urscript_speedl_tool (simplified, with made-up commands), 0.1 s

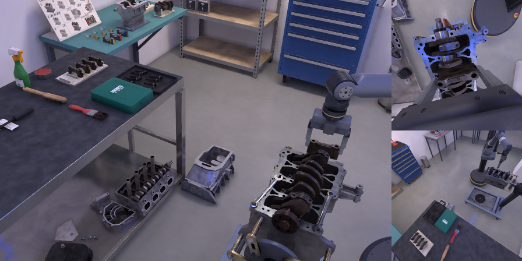R 427 771 967, 0 100 0, 92 0 -38, 95. Base. Camera 1864, 1 60 80, 100 -2 0

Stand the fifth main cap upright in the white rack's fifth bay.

speedl(in_tool([0.000, 0.000, 0.000, 0.00, 0.00, 0.00]), a=5)
rq_move(58)
set_base([-0.043, -0.181, 0.06])
